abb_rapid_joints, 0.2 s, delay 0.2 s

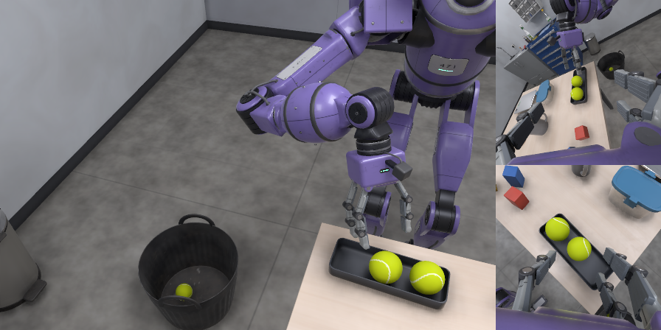R joints 75 55 -25 124 -119 94 33, 590 -74 853, 37 28 -89, 54 -84 -4, 86. L joints 26 76 26 127 117 -61 122, 496 177 977, 29 -82 -49, -93 -12 -35, 128. Torso joints 292. Camera 1206 -91 1563, -68 -29 -67, -35 93 -5
T_ROB_R: MoveAbsJ [74.8,55.3,-24.9,123.9,-118.9,94.3,33.3], vmax, fine, tool0;
T_ROB_R: g_MoveTo 86.1;
T_ROB_L: MoveAbsJ [26.0,75.6,26.4,126.6,117.5,-60.9,121.8], vmax, fine, tool0;
T_ROB_L: g_MoveTo 128.0;
Set_torso [292.4];

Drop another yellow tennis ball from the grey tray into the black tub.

T_ROB_R: MoveAbsJ [72.9,52.9,-28.1,120.3,-123.9,89.8,31.2], vmax, fine, tool0;
